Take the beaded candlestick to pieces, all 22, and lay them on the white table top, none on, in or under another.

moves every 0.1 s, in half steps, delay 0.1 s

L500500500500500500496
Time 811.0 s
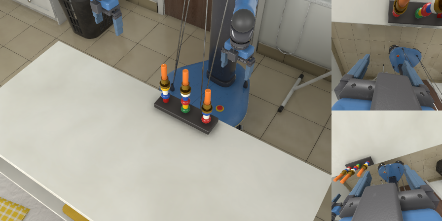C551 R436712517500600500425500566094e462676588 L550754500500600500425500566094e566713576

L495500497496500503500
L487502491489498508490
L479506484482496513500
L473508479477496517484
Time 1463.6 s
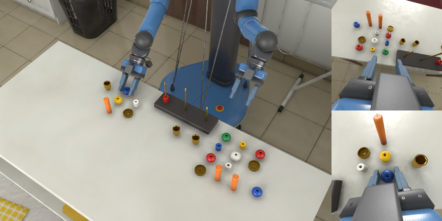C551 R439799516463571440415500552054e480750629 L551766474460570441417500556054e569755582

hold
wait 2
R503492504
R505484507
R507476513
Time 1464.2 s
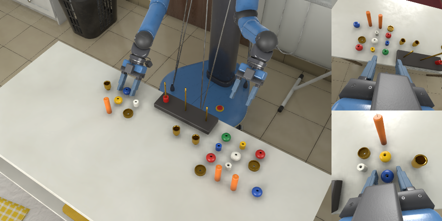C551 R440798516463571439415500552054e481750630 L551766474460570441417500556054e569755582

R507468517
R510464519
R510466519
R509474514
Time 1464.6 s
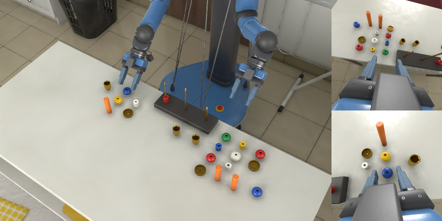C551 R442791520463571439415500552054e482751634 L551766474460570441417500556054e569755582

R506482505
hold
R500498500
hold
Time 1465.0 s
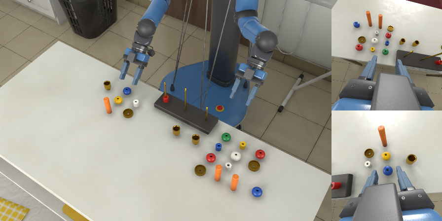C551 R443787521463571440415500552054e482752635 L551766474460570441417500556054e569755582

hold
R508498497500498500500
R520496497500496500500
R538496493500494500500
R555496490500490500500
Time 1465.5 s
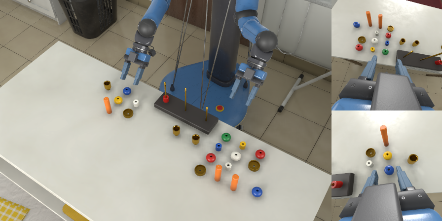C551 R446787521465571439413500550054e483752635 L551766474460570441417500556054e569755582

R572492488500488500500
R582490487500486500503
R584492483500484500500
R584496481500484500497
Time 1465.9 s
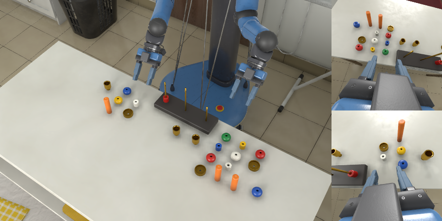C551 R462785518470571436409500541054e486752635 L551766474460570441417500556054e569755582

R583498480500486500500
R578500480500486500496
R562502472501488498497
R542506463501490498500
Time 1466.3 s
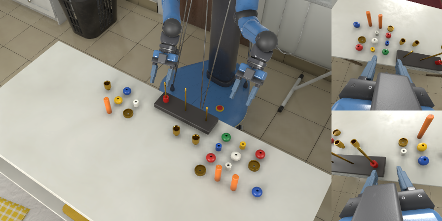C551 R480785513477571433405499531050e489751631 L551766474460570441417500556054e569755582

R518514462
R499520463
R491520461
R488520462498500499496
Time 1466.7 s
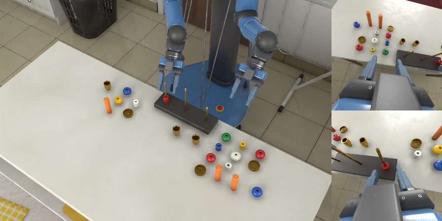C551 R483789504480571433404500528054e490748623 L551766474460570441417500556054e569755582

R491514470
R496508482
R498502490500500500506
hold
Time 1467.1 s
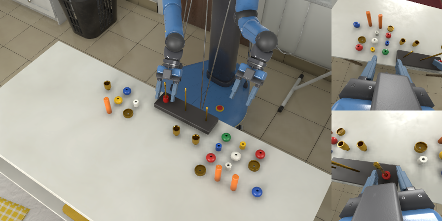C551 R482792498480571432404500528054e489746618 L551766474460570441417500556054e569755582

hold
hold
hold
hold
R504500502500500500497
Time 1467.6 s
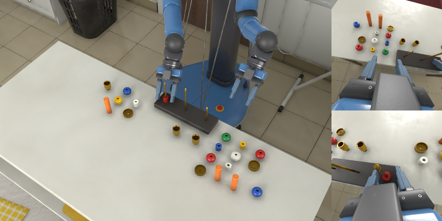C551 R481792498480571432404500528050e489746618 L551766474460570441417500556054e569755582

R505500503500500500497
R505500503500500500497
hold
R500500500500500500497
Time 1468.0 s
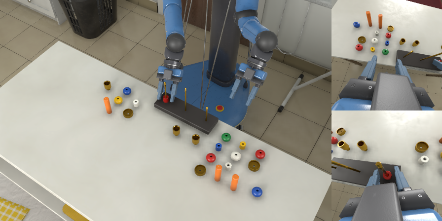C551 R482792499480571432404500528044e490746618 L551766474460570441417500556054e569755582

hold
R500500500500500500497
hold
R500498500500500500497
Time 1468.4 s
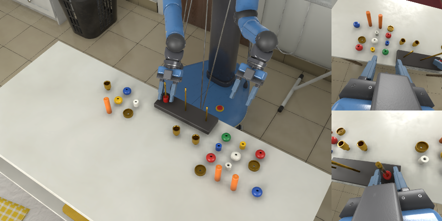C551 R482792499480571432404500528038e490746618 L551766474460570441417500556054e569755582

hold
R500500500500500500497
hold
R500500500500500500497
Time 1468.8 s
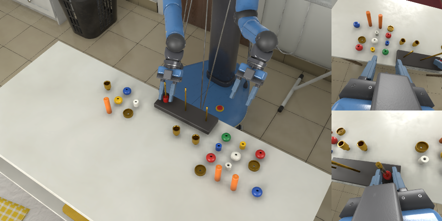C551 R482792499480571432404500529032e490746618 L551766474460570441417500556054e569755582

hold
R500498500500500500497
hold
R502500501500500500497
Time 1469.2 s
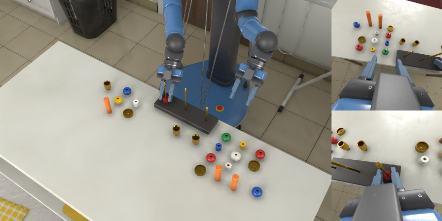C551 R482792498480571432404500529026e490746618 L551766474460570441417500556054e569755582

R501500503
R499500502500500500497
hold
R500500500500500500497
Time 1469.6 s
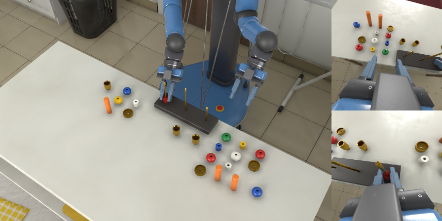C551 R482792499480571432404500529022e490746618 L551766474460570441417500556054e569755582

hold
R500500500500500500497
R500500500500500500497
R500500500500500500497
R500500500500500500497
R500500500500500500497
R500500500500500500497
R500498500500500500497
R500490500500500500497
R500480500500500500497
R499468502500500500497
R498458504500500500497
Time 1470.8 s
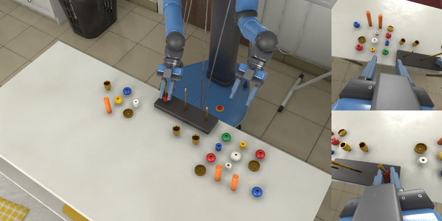C551 R482788499480571432404500528022e490746618 L551766474460570441417500556054e569755582

R499456502500500500497
R499456502500500500497
R499456502
R499458502
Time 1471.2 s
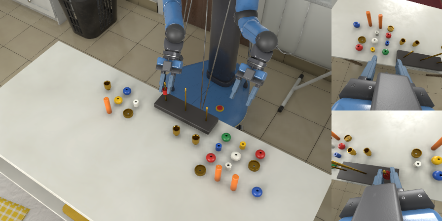C551 R482778499480571432404500528022e490746618 L551766474460570441417500556054e569755582

R499458502
R499458502
R499458502
R499458502
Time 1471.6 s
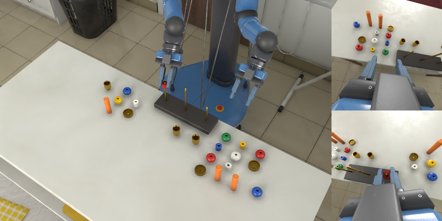C551 R482769499480571432404500528022e490745617 L551766474460570441417500556054e569755582

R501456503
R499458502
R488464505
R470472509
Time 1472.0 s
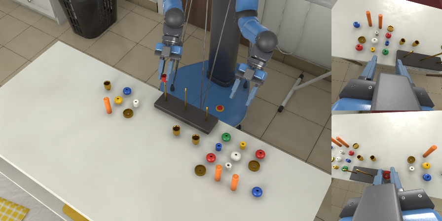C551 R481760500480571432404500528022e489744615 L551766474460570441417500556054e569755582

R448486513
R432502521500500500497
R432528525500508500497
R441554526500516500497
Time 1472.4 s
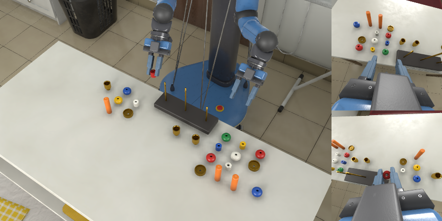C551 R468761504479571433405500531022e485746619 L551766474460570441417500556054e569755582

R457570522499520502500
R469576520499522502500
R477578517500524500500
R481574515500522500500
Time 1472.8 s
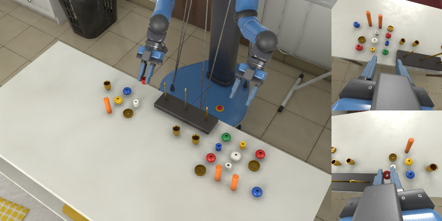C551 R460778508467571437411500546022e485748624 L551766474460570441417500556054e569755582

R489566512500514500500
R497554510
R499546506500502500500
R497544501
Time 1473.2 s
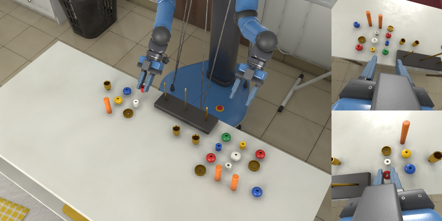C551 R458791510463571440415500552022e485749626 L551766474460570441417500556054e569755582

R498534499
R498522499
hold
R499502502
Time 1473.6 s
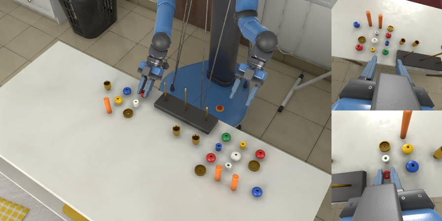C551 R458796510463571440415500552022e485749625 L551766474460570441417500556054e569755582

hold
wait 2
R502500501
R502502501
R502504501
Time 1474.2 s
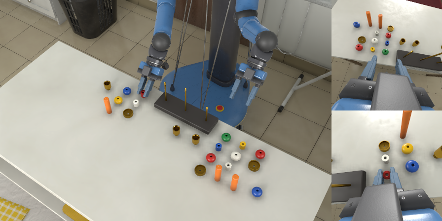C551 R458797510463571440415500552022e485749625 L551766474460570441417500556054e569755582

hold
R503502499
R503502499
R502504501
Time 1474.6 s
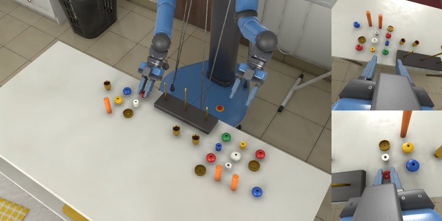C551 R458797510463571440415500552022e485749625 L551766474460570441417500556054e569755582

hold
R499502502
R499502502
hold
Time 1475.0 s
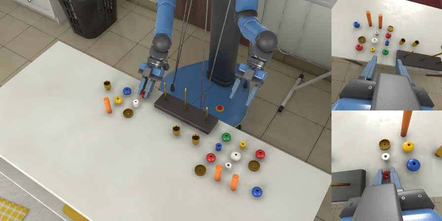C551 R458798510463571440415500552022e485749625 L551766474460570441417500556054e569755582

hold
R500502500
hold
R500500500
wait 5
R500500500500500500527
hold
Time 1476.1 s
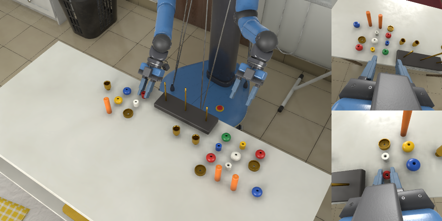C551 R458798511463571440415500552022e485749625 L551766474460570441417500556054e569755582

hold
hold
hold
hold
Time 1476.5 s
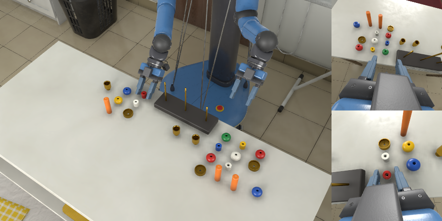C551 R458798511463571440415500552049e485749625 L551766474460570441417500556054e569755582

hold
hold
R503490504 L500500500500500500505
R504480509 L500500500500500500511
R510466515
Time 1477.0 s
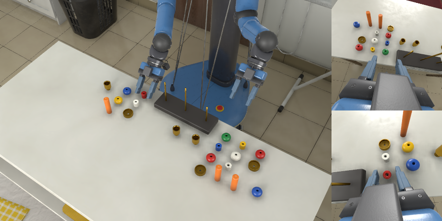C551 R459796511463571439415500552049e486749627 L551766474460571441417500556054e569755582

R514454521500500500505 L500498500500500500517
R515448524
R515448528500500500517 L499500502500500500510
R521440534
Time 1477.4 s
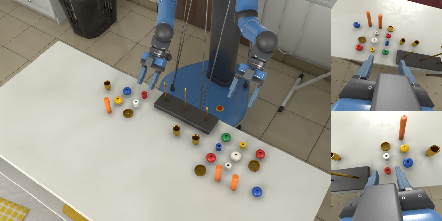C551 R462785517463570439415500552053e487751632 L551766474460570441417500556077e569755582

R525434538502500501527 L502500501500500500505
R527434539 L502498501
R525442538500500500511 L500498500500500500506
R523448534
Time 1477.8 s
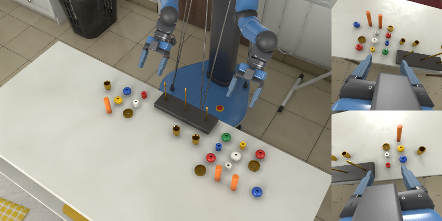C551 R468771525463571439414500552090e488753637 L551766474460570441417500556088e569755582

R516456529500500500504 L500500500500500500506
R511468522
R507482513
R503492506
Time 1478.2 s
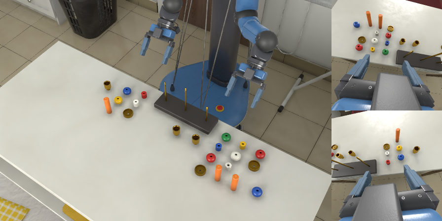C551 R471764530464571439414500552094e488753640 L551766474460570441417500556094e569755582

hold
hold
hold
hold
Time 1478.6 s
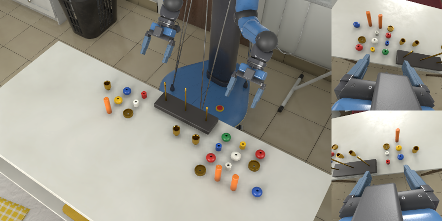C551 R471764531463571439414500552094e488753640 L551766474460570441417500556094e569755582

hold
hold
hold
hold
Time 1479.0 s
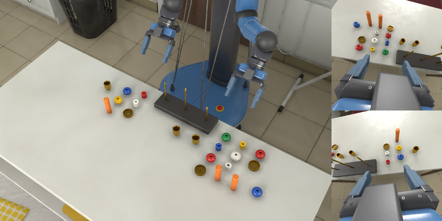C551 R471764531463571439414500552094e488753640 L551766474460570441417500556094e569755582

hold
hold
hold
hold
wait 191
done
